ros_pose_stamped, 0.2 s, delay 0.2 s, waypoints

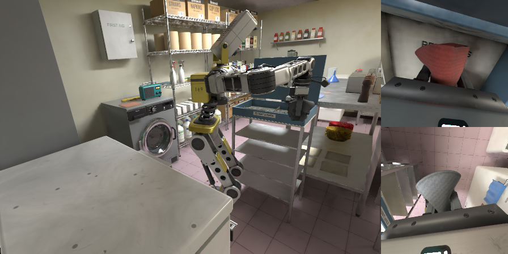R 430 -200 999, -1 0 -100, -12 -99 0, 22. L 522 421 824, 3 7 -100, 91 -42 0, 51. Base. Camera 244 -1146 1266, -32 88 -34, 95 32 -6
right_pose: {position: {x: 0.4299, y: -0.2001, z: 0.9995}, orientation: {x: -0.998, y: 0.058, z: 0.003, w: 0.001}}
right_gripper: {position: 0.0220}
left_pose: {position: {x: 0.5221, y: 0.4209, z: 0.8240}, orientation: {x: -0.841, y: -0.540, z: -0.030, w: 0.020}}
left_gripper: {position: 0.0509}
base: {forward: 0.0000, left: 0.0000, turn_left: 0.000}

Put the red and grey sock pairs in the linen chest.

right_pose: {position: {x: 0.4300, y: -0.2005, z: 0.9995}, orientation: {x: -0.998, y: 0.062, z: 0.001, w: -0.002}}
right_gripper: {position: 0.0191}
left_pose: {position: {x: 0.5214, y: 0.4228, z: 0.8240}, orientation: {x: -0.841, y: -0.539, z: -0.032, w: 0.019}}
left_gripper: {position: 0.0599}
base: {forward: 0.0000, left: 0.0001, turn_left: -0.001}
